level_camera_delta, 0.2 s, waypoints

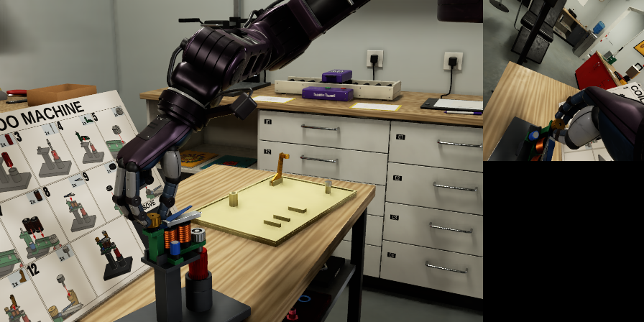R -107 233 600, 0 100 0, -83 0 -55, 12, tips 10 26 104, 20 51 105, 5 52 105, -8 35 48, -18 35 43. Base. Camera 402, 0 27 96, 100 0 0

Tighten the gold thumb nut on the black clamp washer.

R500497500501436500519t501489500i500511500m500512500r500500503l501498503 B500500500
